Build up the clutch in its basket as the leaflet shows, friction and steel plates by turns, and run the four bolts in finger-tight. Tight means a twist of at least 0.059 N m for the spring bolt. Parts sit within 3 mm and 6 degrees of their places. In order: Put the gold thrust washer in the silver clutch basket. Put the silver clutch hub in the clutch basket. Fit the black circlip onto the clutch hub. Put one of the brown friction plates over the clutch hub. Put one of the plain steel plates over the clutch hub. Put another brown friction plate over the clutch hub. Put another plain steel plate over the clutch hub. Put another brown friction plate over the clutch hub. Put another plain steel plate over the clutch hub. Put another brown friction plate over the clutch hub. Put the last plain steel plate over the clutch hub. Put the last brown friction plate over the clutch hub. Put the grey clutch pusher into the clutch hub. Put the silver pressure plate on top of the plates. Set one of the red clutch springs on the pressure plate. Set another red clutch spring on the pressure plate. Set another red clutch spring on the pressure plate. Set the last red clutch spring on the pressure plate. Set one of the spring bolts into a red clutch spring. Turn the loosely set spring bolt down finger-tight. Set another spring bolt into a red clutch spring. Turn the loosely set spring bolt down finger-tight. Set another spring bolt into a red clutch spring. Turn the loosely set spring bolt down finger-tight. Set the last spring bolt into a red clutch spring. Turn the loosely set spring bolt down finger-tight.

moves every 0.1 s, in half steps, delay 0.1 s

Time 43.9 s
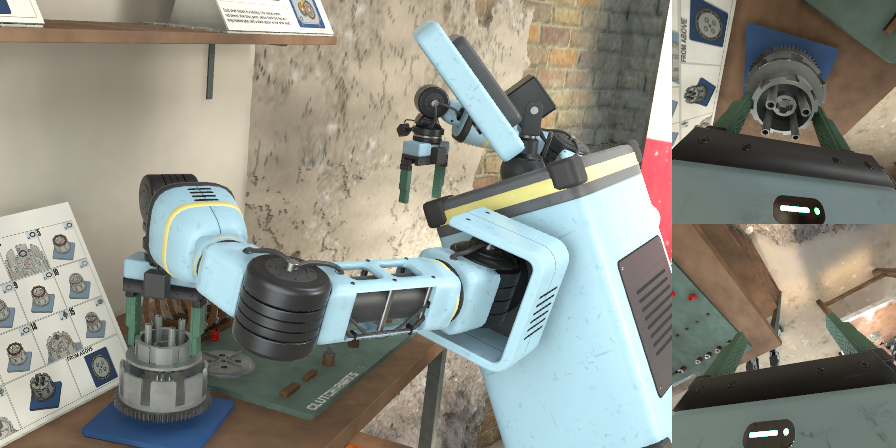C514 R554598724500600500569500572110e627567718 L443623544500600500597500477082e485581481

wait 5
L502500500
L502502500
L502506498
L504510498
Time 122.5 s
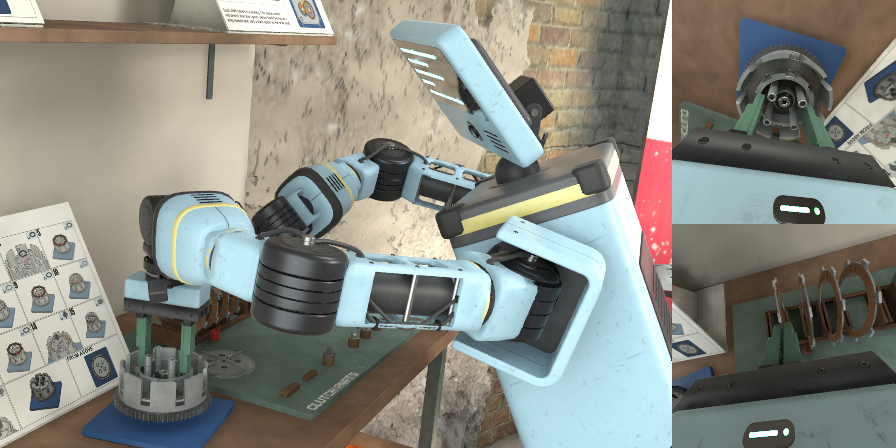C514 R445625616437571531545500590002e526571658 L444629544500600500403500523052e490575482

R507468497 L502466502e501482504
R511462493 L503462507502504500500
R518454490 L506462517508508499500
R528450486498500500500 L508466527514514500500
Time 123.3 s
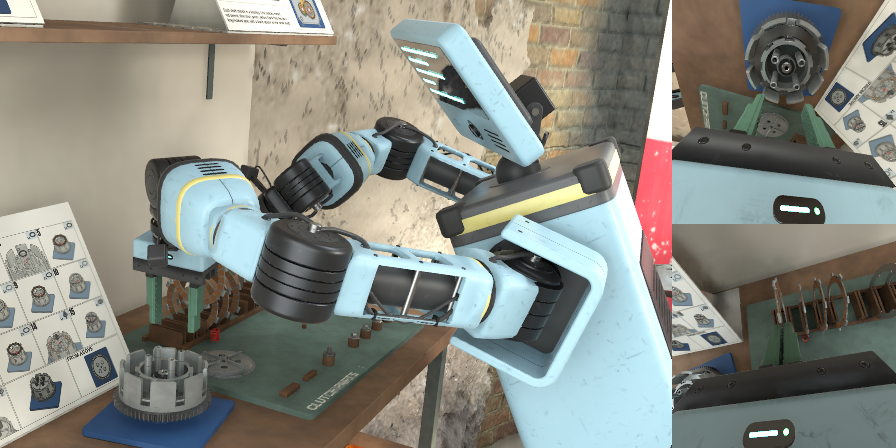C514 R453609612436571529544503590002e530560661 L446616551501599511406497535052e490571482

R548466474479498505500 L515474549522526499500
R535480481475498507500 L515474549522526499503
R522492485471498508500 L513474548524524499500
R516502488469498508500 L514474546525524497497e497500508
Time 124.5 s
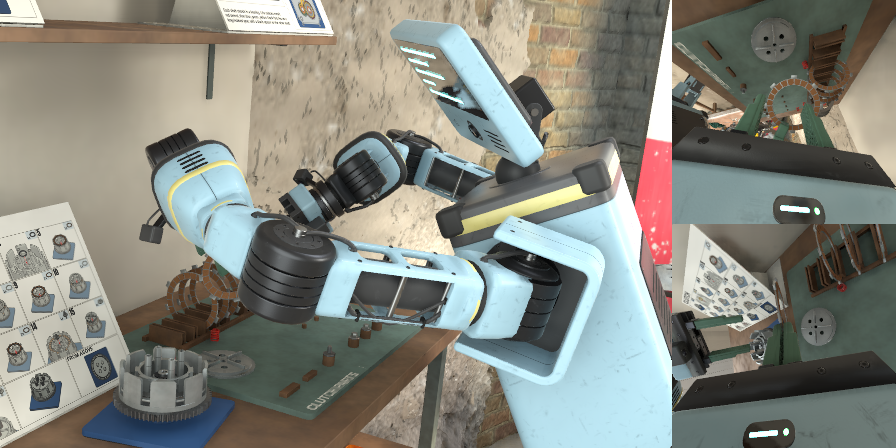C514 R470602602423561481533564570002e538570685 L457600583523581554437469572051e485574490

R507500495481498505500 L522512544512512500500
R502500498490498503500 L519512535510510499500
R502502498 L514508526506508499500
L508506515504504499500
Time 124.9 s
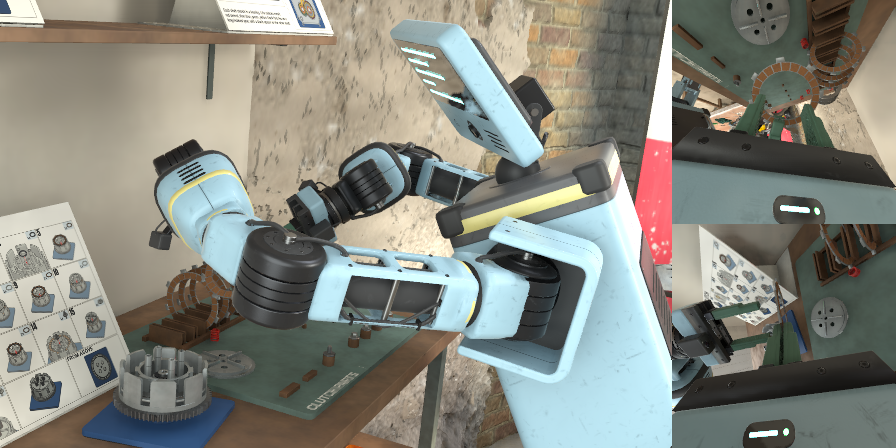C514 R472602601422555471530574560002e540576690 L461602591528576559444463574051e483577494

R500500500
hold
hold
hold
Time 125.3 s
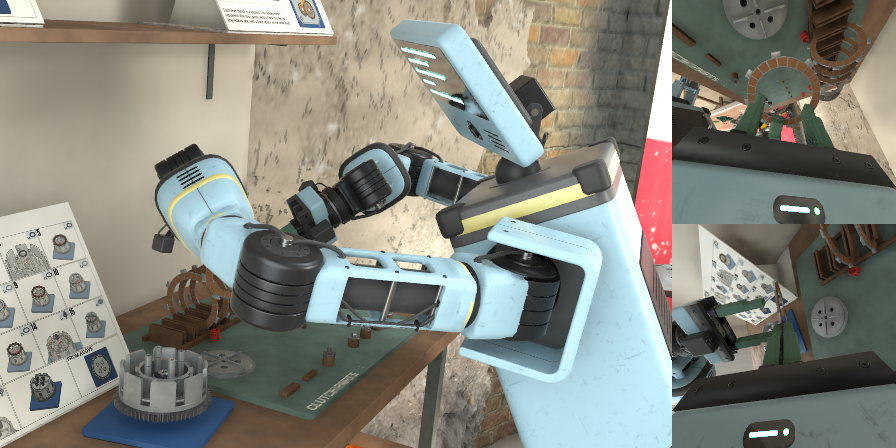C514 R472602601422555471530574560002e540576690 L462603594530574560445462574051e483578495

L500500500
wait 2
L502504502
L503510507
L505516509
L507518511
L507516511
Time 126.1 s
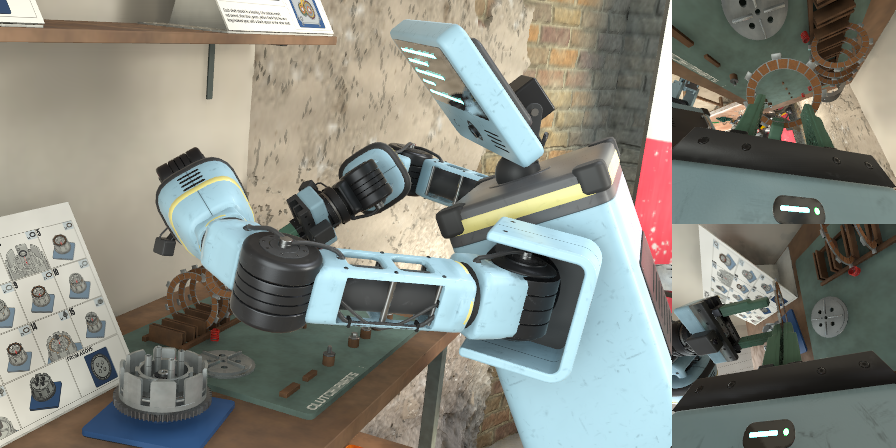C514 R472602601422555471530574560002e540576690 L463605595530574560445462575051e483579496

L505514511
L503510508
L503506507
hold
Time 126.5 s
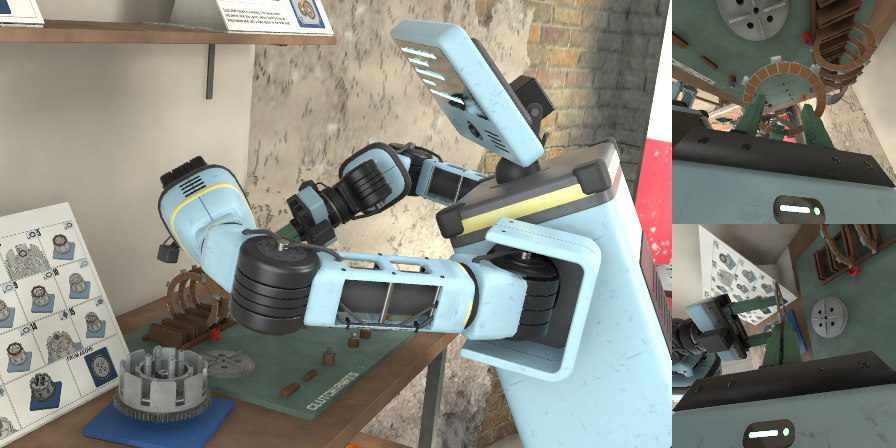C514 R472602601422555471530574560002e540576690 L464608597530574560446462575051e482580497

L500502500498500500521
hold
hold
hold
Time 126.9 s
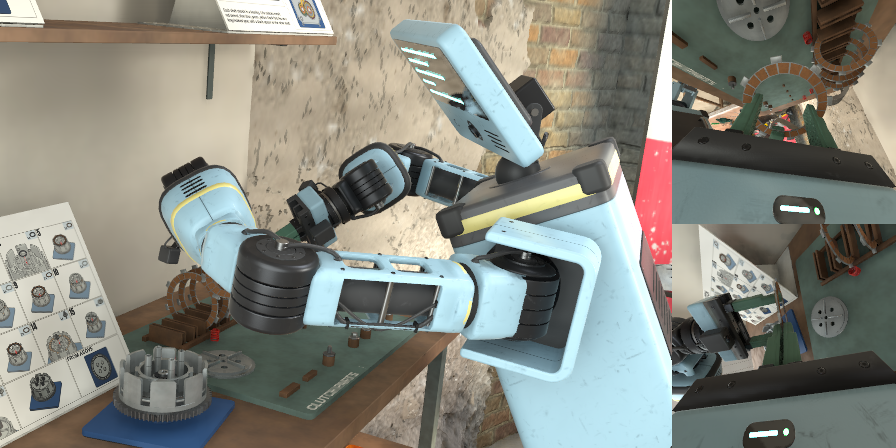C514 R472602601422555471530574560002e540576690 L464608598530575559446462575064e482580497

hold
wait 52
R500500500500502502514
R500500500500502502511
hold
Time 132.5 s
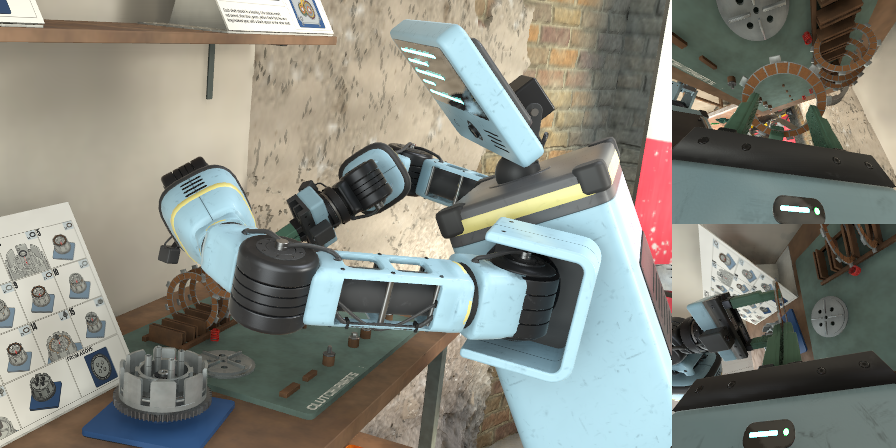C514 R472602601422555471530574560004e540576690 L464608598530575559445462575066e482580497

R500500500
R500500500500500500508
R502498500
R508496503
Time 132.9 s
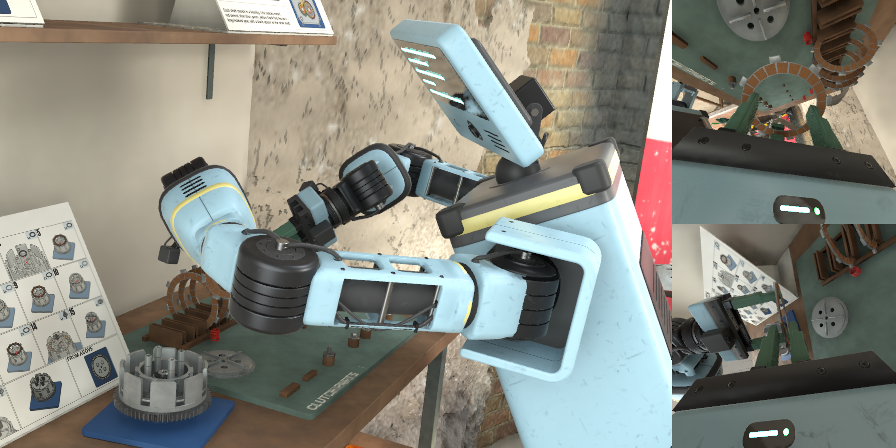C514 R472602601421554471530575560021e540576690 L464608598530575559445462575066e482580497

R515490506
R521486511
R524486516504500499500
R522494527510500497500 L499500496
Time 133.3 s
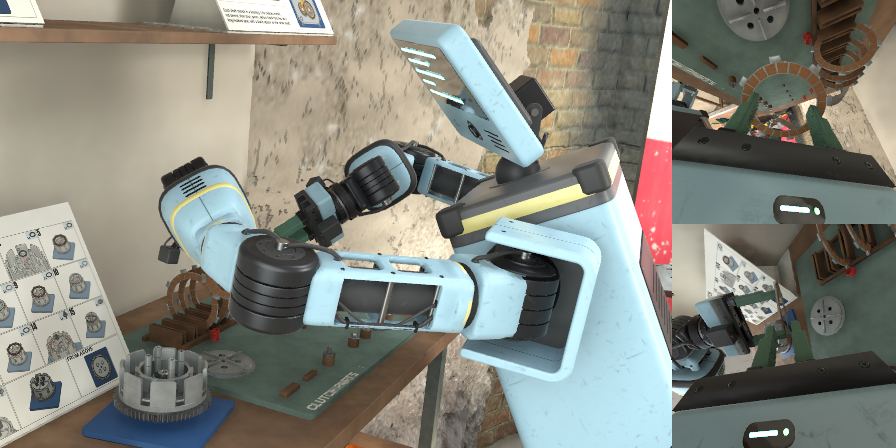C514 R476600603421554471530574560021e541575692 L464608598530575559445462575066e482580497

R516504545517502494500 L494502487496498501500
R508516560525502491500 L488506472487494504500
R502524571532502490500e523474521 L482508455481488505500
R500526575534502491500 L476510440477486507500
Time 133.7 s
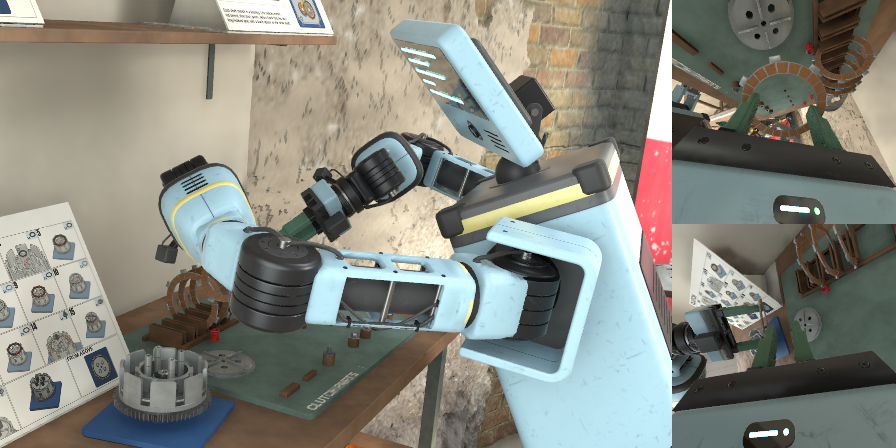C514 R479601613424562481533563570021e545571696 L462609593526579556444466575066e482579496

R499526577534504491500 L473512432473484506500
R501528577534504491500 L472512429471482506500
R501528577534504491500 L472510429469482508500
R499526577534504491500e517484510 L474510430469484508500
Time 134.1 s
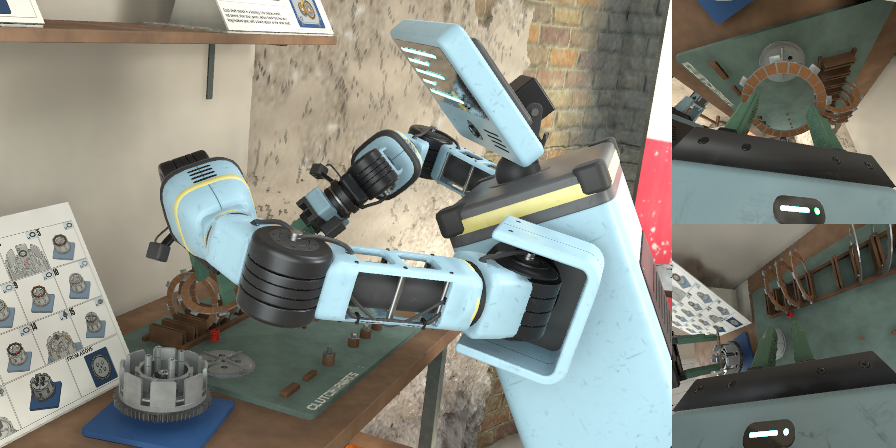C514 R479607630428569499538541583021e550567700 L457612579516590541435478573066e485575490

R499526577534504491500 L474510428471484508500
R501524577534504491500 L472512427471484508500
R501524577534504491500 L472514427471484508500e510484487
R496524570529502492500 L474514430473484506500
